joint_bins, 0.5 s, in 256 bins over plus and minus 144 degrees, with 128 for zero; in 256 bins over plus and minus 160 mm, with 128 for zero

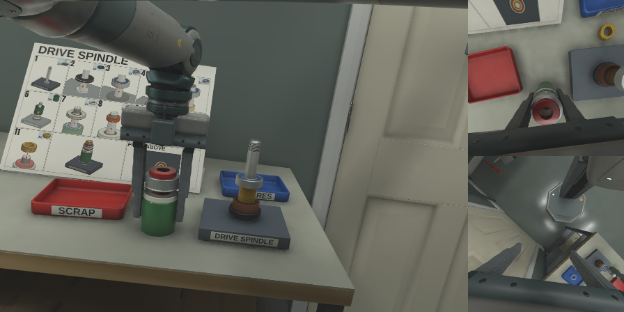R joints -9 145 31 133 -39 64 -129, 370 -239 1244, 0 0 -100, 0 100 0, 128. L joints 83 51 -96 104 -97 81 21, 583 303 914, -1 0 -100, -55 -83 0, 57. Torso joints 758. Base. Camera 79 562 1173, 76 -60 -26, -59 -80 13

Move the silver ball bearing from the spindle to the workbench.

128 128 128 128 128 128 128 255 128 128 128 128 128 128 128 146 128 128 128 128
